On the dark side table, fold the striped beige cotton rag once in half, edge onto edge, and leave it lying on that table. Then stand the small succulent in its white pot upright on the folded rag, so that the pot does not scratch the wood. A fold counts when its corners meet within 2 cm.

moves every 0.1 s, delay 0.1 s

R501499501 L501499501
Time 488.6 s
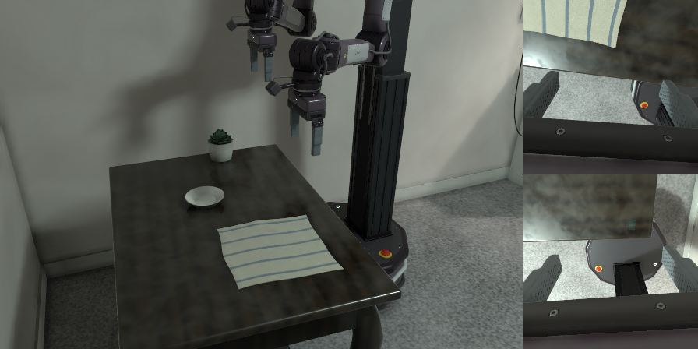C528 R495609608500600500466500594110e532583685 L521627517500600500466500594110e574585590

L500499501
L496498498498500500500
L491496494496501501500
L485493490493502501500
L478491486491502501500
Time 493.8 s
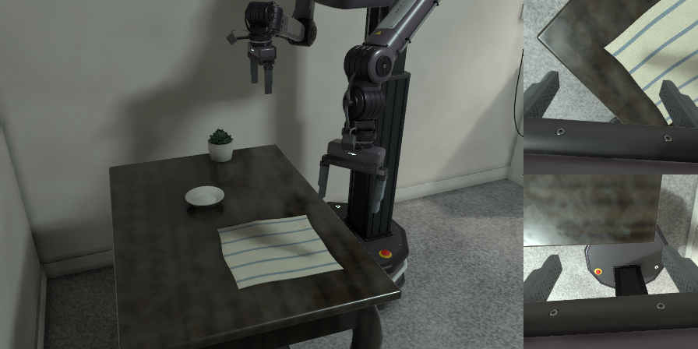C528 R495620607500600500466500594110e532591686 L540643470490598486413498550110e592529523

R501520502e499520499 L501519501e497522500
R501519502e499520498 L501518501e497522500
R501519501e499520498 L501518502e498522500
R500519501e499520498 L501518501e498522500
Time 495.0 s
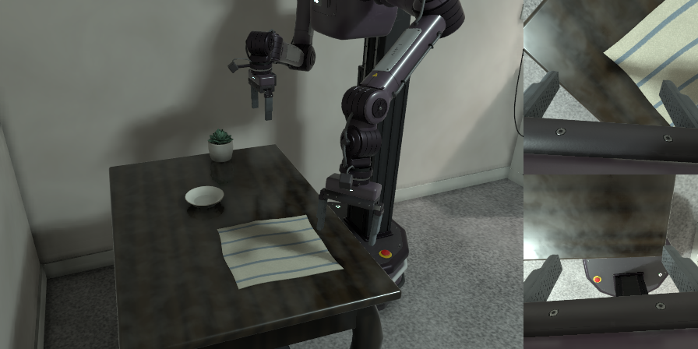C528 R495639608500600500466500594110e532613685 L540662471490598486413498550110e593551523

hold
L498505498500500500460
L496513493500500500460
L494521489500501500460
L493525487
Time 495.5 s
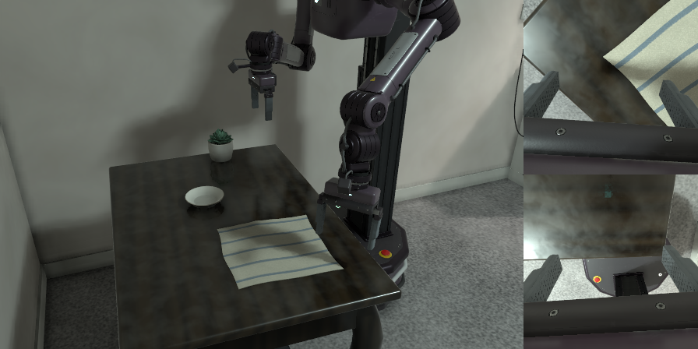C528 R495639608500600500466500594110e532613685 L539666469490599486413498550110e590554523

L494525490499500500460
L497521495499500500460
L500514499499500500460
L501509501500500500468
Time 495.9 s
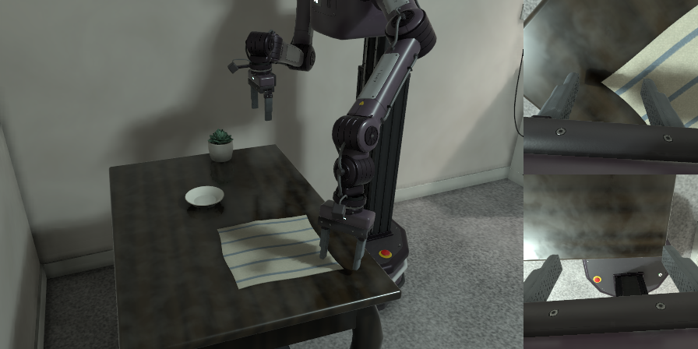C528 R495639607500600500466500594110e532613685 L537677464490599486414498550060e579564524

L501507502
L501505501
L501505501
hold
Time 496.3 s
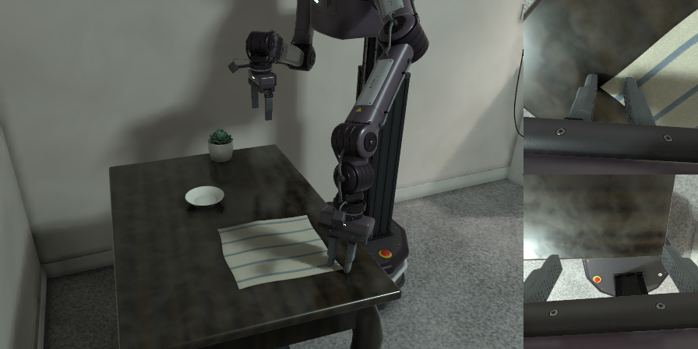C528 R495639608500600500466500594110e532613685 L537679464489598486414498550028e576566526

hold
L500504502499500499493
L498502503499500499485
L497502504
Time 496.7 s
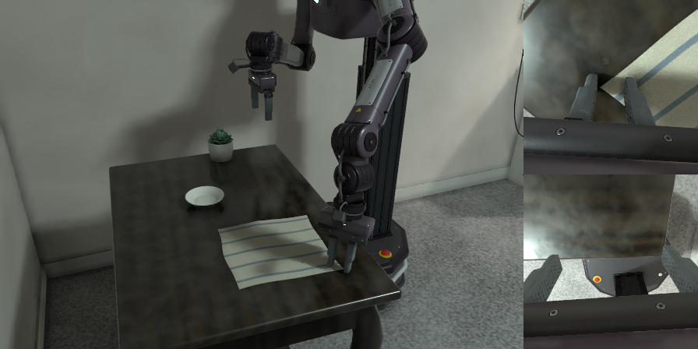C528 R495639608500600500466500594110e532613685 L537679464489598486414498550028e576567526

L496502504499500500481
L496502505
L499502503500500499495
L498502504
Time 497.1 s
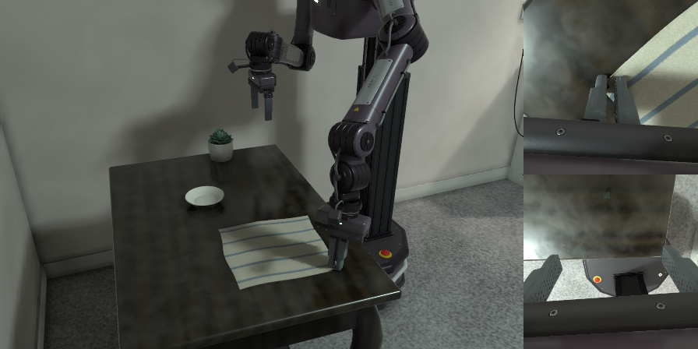C528 R495639608500600500466500594110e532613685 L535679465489598486414498550008e576566525

L498502504
hold
hold
L499502504500500500500
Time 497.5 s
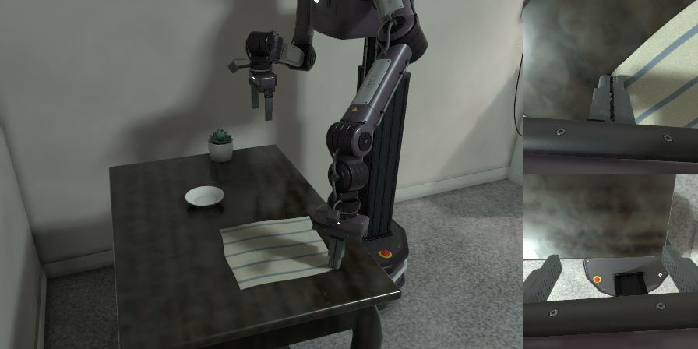C528 R495639608500600500466500594110e532613685 L534679465490599486414498550001e575566526

hold
hold
hold
L499494505499501500500
L497484508499503500500
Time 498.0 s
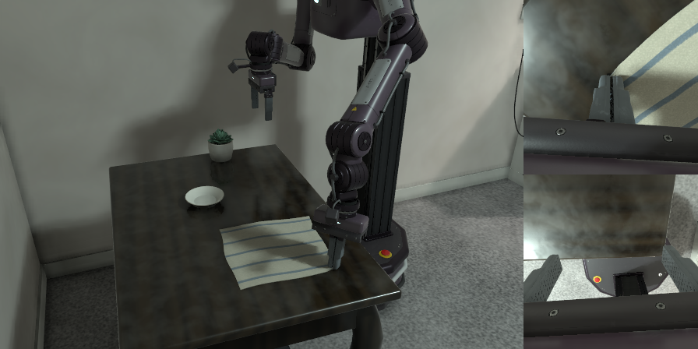C528 R495639608500600500466500594110e532613685 L534679465490598486413499550001e576566525

L496474510498504499500
L494469514497505499500
L491469519496507499500
L489471522495509498500
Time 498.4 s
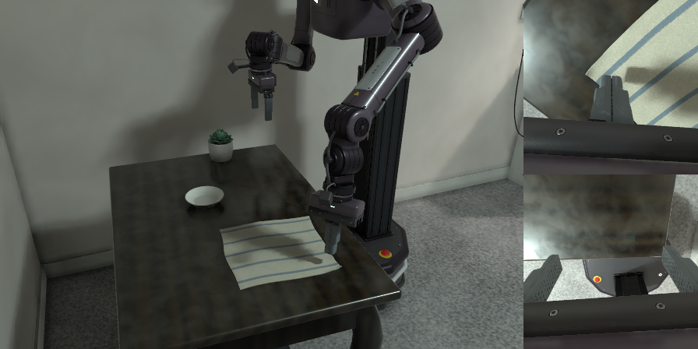C528 R495639607500600500466500594110e532613685 L532670469490598483417501555000e584558523

L487475526494511497500
L484478528492513497500
L483482530491516496500
L483486531490518496500
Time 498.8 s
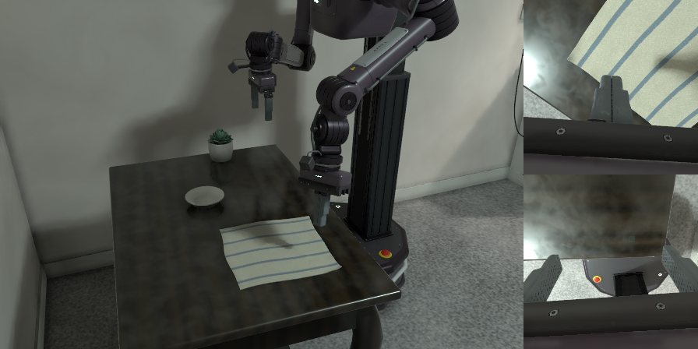C528 R495639608500600500466500594110e532613685 L526659480490596475427510568000e591551523

L486489525491516497500
L490493518493512497500
L495496510
L498498504499502500500
